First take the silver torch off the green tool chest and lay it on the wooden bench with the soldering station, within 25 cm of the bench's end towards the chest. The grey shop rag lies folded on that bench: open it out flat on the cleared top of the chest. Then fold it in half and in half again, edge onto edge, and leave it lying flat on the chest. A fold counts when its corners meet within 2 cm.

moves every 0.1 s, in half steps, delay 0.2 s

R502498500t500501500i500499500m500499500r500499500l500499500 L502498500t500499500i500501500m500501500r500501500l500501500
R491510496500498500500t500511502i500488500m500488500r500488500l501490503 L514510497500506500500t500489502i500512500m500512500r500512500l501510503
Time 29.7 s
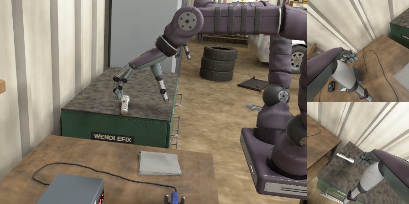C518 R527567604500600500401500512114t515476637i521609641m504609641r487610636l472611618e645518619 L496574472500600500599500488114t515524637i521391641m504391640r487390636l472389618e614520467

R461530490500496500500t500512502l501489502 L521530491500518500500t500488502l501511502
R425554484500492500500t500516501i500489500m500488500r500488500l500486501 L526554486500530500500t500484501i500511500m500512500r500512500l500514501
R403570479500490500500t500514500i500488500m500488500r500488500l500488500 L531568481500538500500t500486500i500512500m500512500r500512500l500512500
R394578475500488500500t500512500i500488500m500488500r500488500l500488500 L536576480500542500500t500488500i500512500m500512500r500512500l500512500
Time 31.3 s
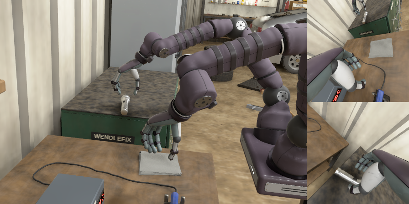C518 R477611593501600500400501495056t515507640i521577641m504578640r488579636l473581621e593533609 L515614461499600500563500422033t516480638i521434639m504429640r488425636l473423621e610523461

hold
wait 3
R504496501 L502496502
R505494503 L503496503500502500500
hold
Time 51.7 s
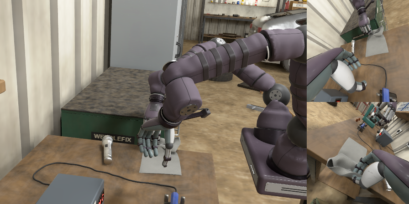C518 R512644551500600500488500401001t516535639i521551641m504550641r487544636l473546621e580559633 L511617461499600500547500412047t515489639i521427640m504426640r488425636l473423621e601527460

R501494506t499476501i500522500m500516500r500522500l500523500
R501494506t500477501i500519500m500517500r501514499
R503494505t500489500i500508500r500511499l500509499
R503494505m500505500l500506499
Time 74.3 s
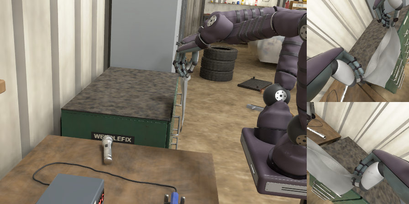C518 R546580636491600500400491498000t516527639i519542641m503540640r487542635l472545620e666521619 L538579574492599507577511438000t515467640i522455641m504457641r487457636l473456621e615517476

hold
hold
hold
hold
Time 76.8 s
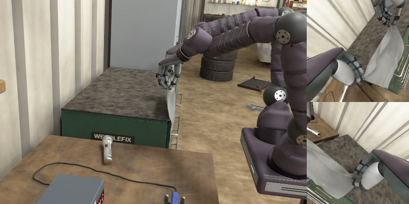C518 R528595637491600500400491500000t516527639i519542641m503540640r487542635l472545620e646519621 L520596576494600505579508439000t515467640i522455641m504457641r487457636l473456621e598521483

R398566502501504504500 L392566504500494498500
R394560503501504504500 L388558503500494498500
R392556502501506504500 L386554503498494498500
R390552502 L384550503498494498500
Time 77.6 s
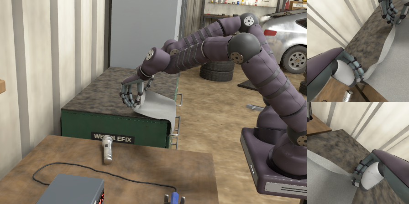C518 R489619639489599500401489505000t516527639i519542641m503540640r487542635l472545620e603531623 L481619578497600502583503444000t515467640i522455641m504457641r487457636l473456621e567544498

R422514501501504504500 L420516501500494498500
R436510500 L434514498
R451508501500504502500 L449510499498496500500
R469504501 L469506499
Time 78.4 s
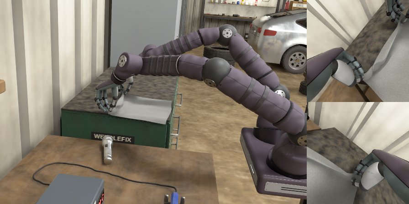C518 R468624640488599500401488509000t516527639i519542641m503540640r487542635l472545620e587542621 L459625579499600500585501448000t515466640i522455641m504456642r487457636l473456621e556561508

hold
hold
hold
L504496501
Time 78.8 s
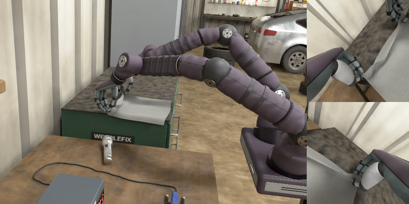C518 R468624640487599501401487509000t516527639i519542641m503540640r487542635l472545620e587542621 L459625579499600500586501448000t514464639i522453642m505461639r487457636l473456621e556561508

hold
hold
hold
L502498498
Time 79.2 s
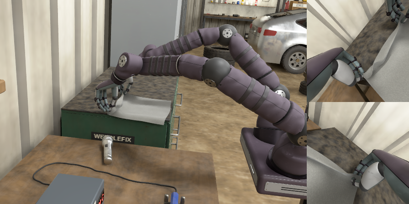C518 R468624640487599501401487509000t516527639i519542641m503540640r487542635l472545620e587542621 L459625579499600500586501448000t515464639i522453642m505461639r487457636l473456621e556561508

hold
R495498505 L497498503503500503500
R485498516 L489498515506500507500
R471498527 L479498525509500512500
R464498533500500498500 L473498533509500514500
R464498533 L473498533509500514500
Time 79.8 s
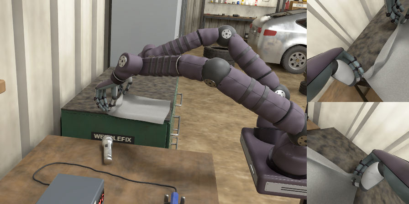C518 R467624642487599501401487508000t516527639i519542641m503540640r487542635l472545620e587543621 L458624581497600502585504448000t515464639i522453642m505461639r487457636l473456621e556561509

R468498530 L474498528509498514500
R477498524 L482498520507498511500
L490498512
L499498504501500504500
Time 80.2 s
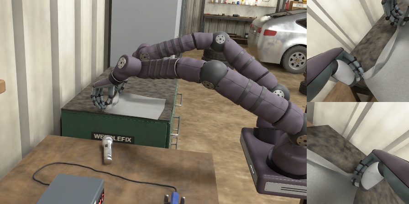C518 R460624648488599501401488508000t516527639i519542641m503540640r487542635l472545620e581552625 L452624587488599508585514449000t515464639i522453642m505461639r487457636l473456621e555564513

hold
hold
hold
hold
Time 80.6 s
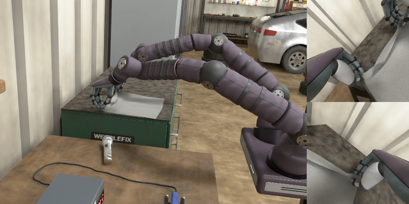C518 R460624649488599501401488508000t516527639i519542641m503540640r487542635l472545620e580553626 L451624588487599508585516449000t515464639i522453642m505461639r487457636l473456621e556564514

hold
L501498496
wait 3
R502496498 L499496496t502481493l500499500
R500494498t501511497i501498497m501504499r500507501l500506501 L495494497t502490496i498505496m499495500r499494501l499493501
R498492498t500498500i502515500m500518501r500514501l500514501 L491494498t501508500i499489499m499480502r500487500l499482501
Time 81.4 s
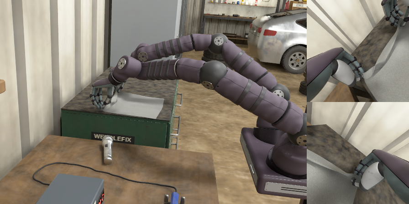C518 R459624649488599501401488508000t516527639i519542641m503540640r487542635l472545620e580553626 L451624588487599508585516449000t515464639i522453642m505461639r487457636l473456621e555564514

R498492498t499488501i501521500m500524501r500524501l499524500 L492494500t500521501i499481499m500474502r498473501l500478500
R498492498t499484501i500523500m500518500r501515499l500519500 L492494500t501525501i499480499m500478502r500480500l501485499
R498492498t499489501i500515500m500513500r501511499 L491492498t500516500i499484499m501482500r501487499l501492499
R498492498t500496500i500507500r500506500l501505500 L492490500t500505500l500494499
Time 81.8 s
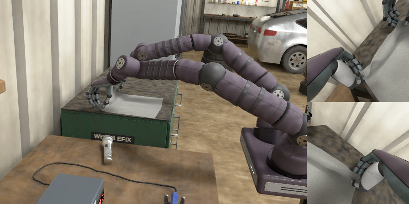C518 R459623649488599501401488508024t515521639i521559641m504561641r487562637l472565621e580553626 L449624588487599508585516449023t515477640i521438641m504439640r486437637l472435622e555566515

R500490498 L494490499i500496500m500493499
R504472499 L498474498m500497500
R514452497500498500500r500501500 L509456496500502500500t500499500i500501500m500499500
R538434498500488500500 L535438490500508500500i500502500m500501500
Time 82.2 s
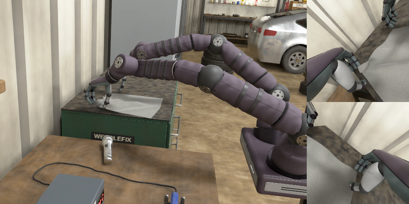C518 R458622649488599501401488508040t515514640i521570641m504570641r487570636l473573621e579554625 L448623588487599508585516449045t515486640i521426640m504426640r488430636l472428620e554569517

R566434500500476498500 L562432484500516500500i500503501m500502501
R593448504500464498500 L589446476500526498500i500504501m500502501e523422411
R607466503500458498500 L609464474499534496500m500502501
R613480503499452496500 L619478471499540496500i500503499m500502500
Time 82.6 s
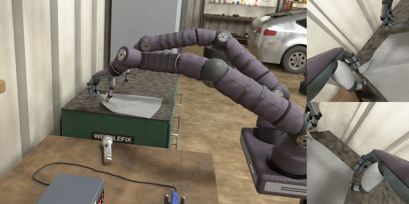C518 R467612649489599500401489498041t515514640i521570641m504570641r487570636l473573621e588547630 L455612587487599509581516443042t515485640i521428641m504428641r488429636l472428620e558558509

R615484503499452496500 L623482471499542496500m500502500
R613484503499450496500 L623484471499540494500
R611484502499452496500 L619486471497540495500i500499500
R601486502499456496500e559492536 L609488476497536495500
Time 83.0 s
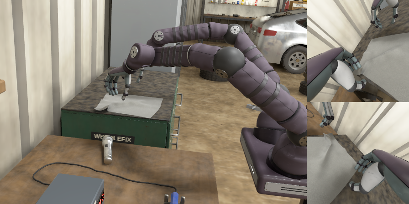C518 R486609650491600498405490471041t515514640i521570641m504570641r487570636l473573621e603541639 L475609582491599510566514426040t515485640i521431640m504430641r488429636l472428620e564547492

R591488502499462496500 L596488479499532496500
R576492501499468496500 L580490482499526496500
R562492501499474496500 L564492484499522496500
R539496500499482496500 L542494488e502504473
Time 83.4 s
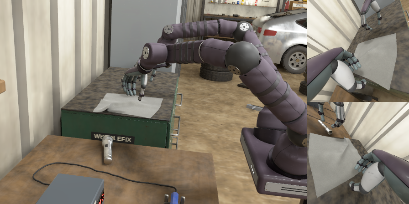C518 R500607650493600496413492451041t515514640i521570641m504570641r487570636l473573621e611539643 L491607578494599510552512415040t515485640i521431640m504430641r488429636l472428620e568543483

R520496500 Le497508484
hold
hold
hold
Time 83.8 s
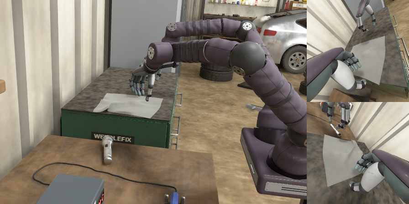C518 R506606650495600495418493443041t515514640i521570641m504570641r487570636l473573621e615538644 L498607577496599510546511412040t515485640i521431640m504430641r488429636l472428620e570542477

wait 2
R515524486503500497500 L502526498493502497500
R527550475506500492500 L502552498487502495500
R539572465510500488500 L502576498480502492500
R539576463511500487500 L502580498480500492500
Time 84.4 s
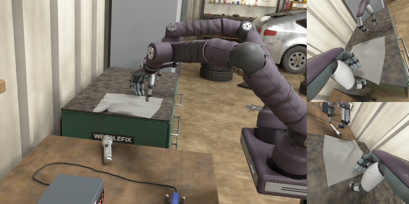C518 R507607650495600495418493443041t515514640i521570641m504570641r487570636l473573621e615538644 L498607577497600509545510411040t515485640i521431640m504430641r488429636l472428620e569543477

R534570468510500490500 L503574497484500493500
R525564476506500492500 L503564497489500496500
R516552488 L503550497
R508542492502500498500 L502538500
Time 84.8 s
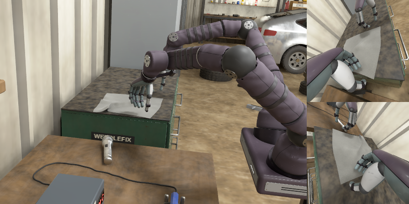C518 R514621644503600502418503443041t515514640i521570641m504570641r487570636l473573621e617536642 L498622576502600497545497411040t515485640i521431640m504430641r488429636l472428620e565547484

R503524497502500500500 L502522500
R502510498
hold
Li500499501
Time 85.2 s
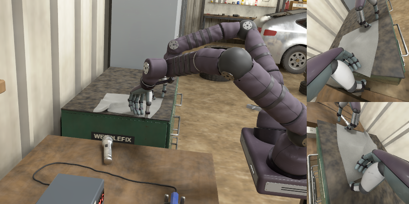C518 R515627643504600502418505443040t515514640i521569640m504569640r487570636l473573621e616536643 L498627576502600496545495411039t515485640i521431640m504431640r488429636l472428620e564548484

hold
R506504499m501501501 L505506495i501499501
R520506496 L521506491i501498501
R539506489 L542506486
R558506483i500501501m500501501 L564506484i501499501
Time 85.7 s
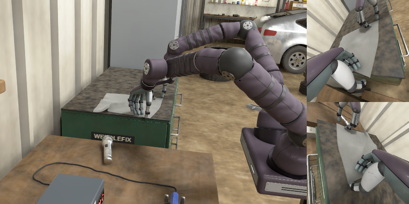C518 R515628643503600503418504443040t515514640i521569640m504569640r487570636l473573621e616536642 L498627576501600497545496411040t515485640i521431640m504430640r488429636l472428620e564548484

R569506480 L578506483m499500500
R573506479i501499501 L582508480i501502501
R573508479 L583508479e539464481
R565508481498498498500i501497500m500499500 L583508479i501504500m501501500e541466481
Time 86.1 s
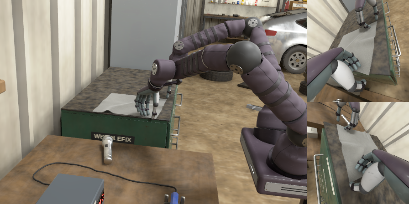C518 R522627641502600503418504443042t515514640i520572641m504571641r487570636l473573621e621533640 L507627574501600497545497411041t515485640i521427641m504430641r488429636l472428620e569543482

R554510486494498501500i501496500 L583510479i501505500
R541512493488498509500i501495500m500498499 L575510479504502499500i501506499
R532514497483498514500i501495499 L564512482511502502500i501507499
R527516500478498519500i502494499 L546516484522500505500i501507499
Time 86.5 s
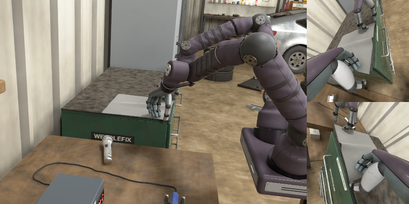C518 R532628638499600500418499443042t515514640i520572641m504570641r487570636l473573621e629528637 L520627571501600498545498411041t515485640i521427641m504431641r488429636l472428620e579534478

R523518501475498524500 L529518485531502509500i500506499
R521518501473498527500i501494499 L522520487538502512500
R521518501471498527500i500494499 L518520488540502512500
R521518501471496527500e523540556 L516520488540502514500
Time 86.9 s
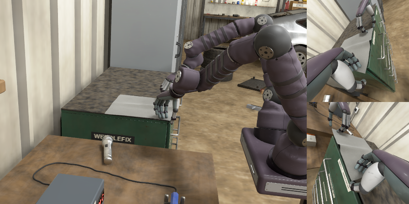C518 R534629638487599489419483444041t515514640i522571641m504570640r487570636l473573621e632529639 L525628570496599511545512411040t515485640i521430641m504431640r488429636l472428620e585530476

R519518502471496527500m501498501 L512520489540502514500
R516518500473496527500 L510520490540504514500
R516518498473496527500 L510520492540504514500
R514516497476496522500m502495500 L508518492535504511500m500500501
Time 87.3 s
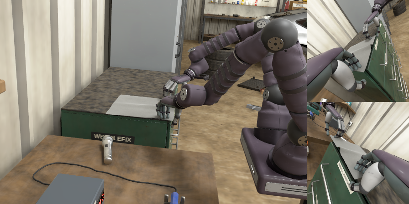C518 R535631638470592474425461448041t515514640i522569640m503572640r487570636l473573621e636534647 L526630569488593535542537417039t515485640i521432640m504431640r488429636l472428620e591525481

R514514497480496519500 L509516494529502510500
R510510498m501494500 L507512496517502504500
R507508496493498506500i499498500m501493499 Li500502500
Lm500501500
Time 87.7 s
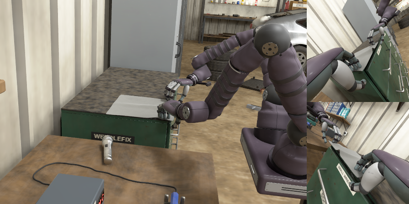C518 R536632638458583462432444453041t515514640i522568640m504573641r487570636l473573621e640542656 L527632569482582554537556426039t515485640i521432640m504430641r488429636l472428620e586529479

Rm501492499 Li500501500
Rm501492499
Ri500499500m500491498
R510506498 L510506498
R516506498 L513506495i500501500m500502500
R520504500i500500499m501490498 L519506492i500500499
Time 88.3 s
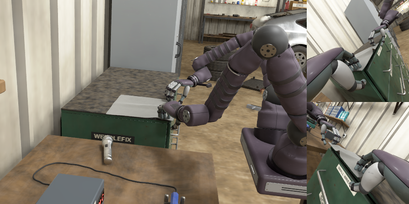C518 R536632638457581460433441454041t515514640i521568641m504572641r487570636l473573621e641544658 L527632569482581556537558427040t515485640i521432641m504429641r488429636l472428620e584530479

R523504501i500499500m501489497 L521504491i500501499m501504500
R518504500i500499500 L517504492m501505499
Ri500501500m501487496 Lm501507498
R508500500 L507500496m501508498
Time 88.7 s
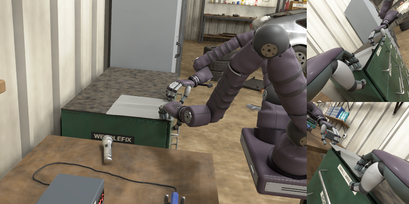C518 R538632638457581460433441454041t515514640i521568640m504573642r487570636l473573621e642543657 L529632568482581556537558427042t515485640i521431640m503426642r488429636l472428620e585529478

R506494501m501487496 L505494497i500501500m501509498
R500494500m500487495 L500492498m501509498
R494496501m500489496 L492494500m501508498
R488500503 L486498501500500500500i500499500
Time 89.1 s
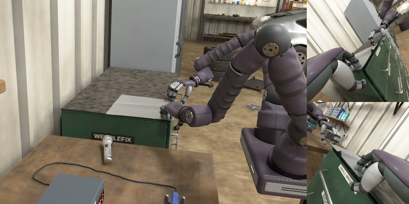C518 R539632638457581460433442454040t515514640i521569640m505570641r487570636l473573621e642543657 L529632568482581555537558427040t515485640i521431640m504428641r488429636l472428620e586529478

R486502503m500496499 L485502499m500502499
R489506505m499499500 L490504500m499500500
R493508504m499502502 L496506499m499498501
Rm499504503 Lm499497501
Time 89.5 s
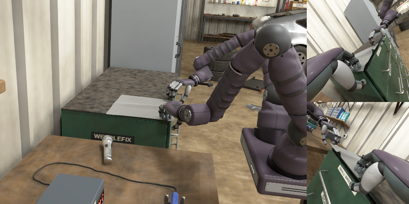C518 R538631638458581459433442453036t515514640i521569640m505561637r487570636l473573621e641543657 L528631568482581555537558427037t515485640i521431640m505436639r488429636l472428620e585529478

Rm499505504 L500506498i500499501m499496502
Rm498507505 Lm500495502
Rm498508505 Lm500495503
Rm499509505 Lm500494503
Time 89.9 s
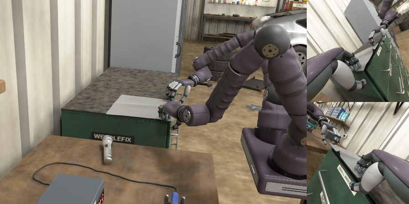C518 R537632638457581459434442453036t515514640i521569640m505562637r487570636l473573621e641544657 L527632568482581556537558427037t515485640i521430640m504435639r488429636l472428620e585530478

R498506500m499509505 Lm499494503
Rm499508505 Lm499494503
R500502498 L498502502m499494503
R501496496m500506504 L503496505i499500500m499494503
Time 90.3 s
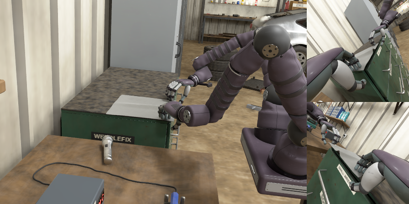C518 R537632639457581460433442454039t515514640i521569640m504568639r487570636l473573621e641544657 L527632568482581556537558427039t515485640i521430641m504433639r488429636l472428620e585530478

R501488496503500495500 L505488511496500499500
R501480496511500487500 L505480511485500495500m500496502
R497474495520502479500m500499499 L502474508473498490500i501500500m501502499
R492474494526502472500m501496497 L498472502464498487500m501504498
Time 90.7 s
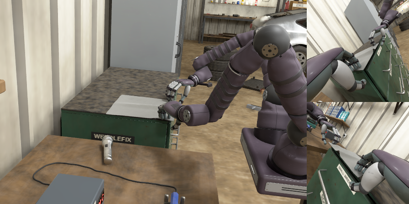C518 R537632638458581460433442454042t515514640i521569640m503574643r487570636l473573621e641543657 L527632569482582555537557427042t515485640i520430641m503427642r488429636l472428620e585529478

R486476493530502469500 L495476503460496484500
R482478492531502466500 L494478512458498485500
R479478488531502466500 L494482518458498485500
R479482490528502471500m500499500 L493484516462498488500
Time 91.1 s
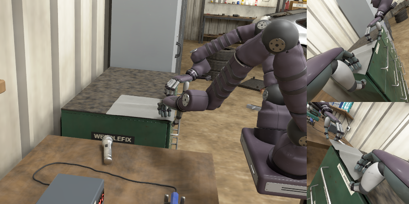C518 R536628638472592473424462447040t515514640i521569640m504570641r487570636l473573621e636532645 L527628569489592536542538417040t515485640i521430641m504430640r488429636l472428620e592525479

R482484492523502476500 L490488508467498491500e447544446
R485488495520502481500 L486486501474498494500e443550447
R483488496520500481500 L486486503474500492500e444548470
R474492495525500476500 L483488508469500489500e440546497
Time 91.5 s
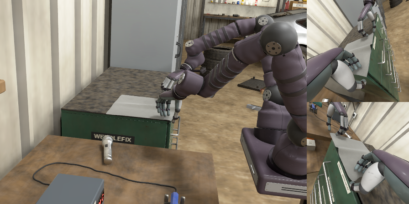C518 R534626638489599488419484444040t515514640i521569640m504569641r487570636l473573621e633529639 L526626571495599515545515412040t515485640i521430641m504430640r488429636l472428620e585531473

R469496497523500476500 L480496511471500488500
R470506496516500482500 L481506506479500490500
R479514499 L486516501
R492518500 L496518499
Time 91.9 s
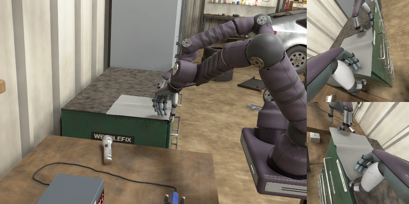C518 R530625638501600499418500442040t515514640i521569640m504569641r487570636l473573621e629529637 L523625571501600500545500411040t515485640i521430641m504430640r488429636l472428620e578536473

R500516498 L500516498
hold
R508506498 L505508497
R518506500i500501501 L512508491
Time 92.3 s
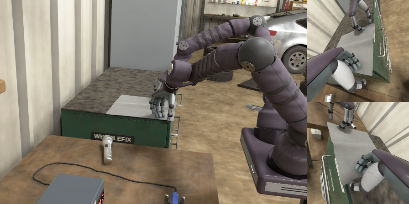C518 R528628638504600503418505443039t515514640i521568640m504569640r487570636l473573621e625530639 L521627572503600496545495411040t515485640i521431640m504430640r488429636l472428620e575539474

R527506502 L522508487
R537506500i501501501m499501501 L529508485
R537506500500500498500 L529508485i500502500
Ri501496500 Li500504500
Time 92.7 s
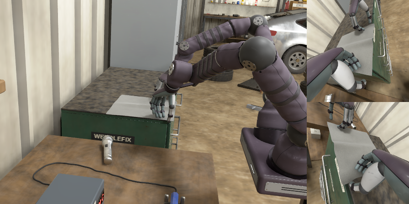C518 R529627639503600503418504443041t515514640i520571641m504570641r487570636l473573621e626529638 L522627571502600497545496411041t515485640i521429641m504431640r488429636l472428620e576538474

R518504500500500498500i501495500m500499500 L515506493498502500500i501505500
R510500500498498500500i501493499 L509500494502502502500i501506500
R513498501492498508500i501492499m501499499 L509498494509500504500i501507499
R515500503484498518500 L508500490522500507500i500507499
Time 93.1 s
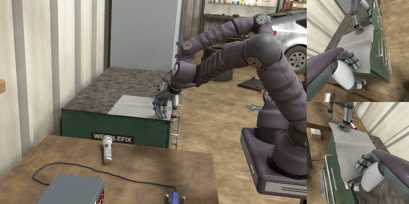C518 R532627639502600502418503443043t515514640i520574641m503570641r487570636l473573621e629528637 L525627570501600497545497411042t515485640i520426641m504431640r488429636l472428620e578536473

R515500503479500523500i500496500 L508504492529500512500
R513502503479500523500i500501500 L508508492531502511500i500499500
R511504502480500521500i500503500 L513508493528502508500i500497500
R511504502482500518500 L511504493526502506500e551454564
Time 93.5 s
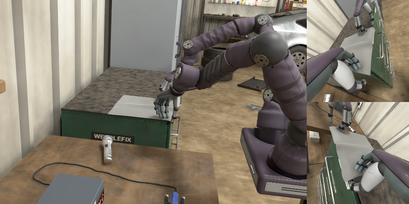C518 R534628639495600495418493443039t515514640i521566640m504569640r487570636l473573621e632528638 L525627569497600507545507411038t515485640i521434640m504431640r488429636l472428620e583533472

R513506501478498521500 L506502492529500510500i500498500e538468553
R515508501475498526500 L504504489534500513500e518484533
R515512503470498531500 L503508487538500514500
R515512503471498533500e529552567 L506512488540502516500
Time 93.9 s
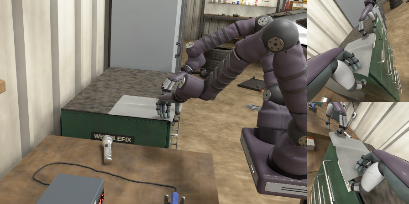C518 R535628639481597482421474445040t515514640i521569640m504569640r487570636l473573621e635531643 L527629570492596526543526414039t515485640i521431640m504431640r488429636l472428620e593524482

R515514503470498531500 L506516490540502514500
R513516501472498529500 L505518493538502514500
R510514500480498521500 L503516495527502510500
R506512499489498513500 L503514497
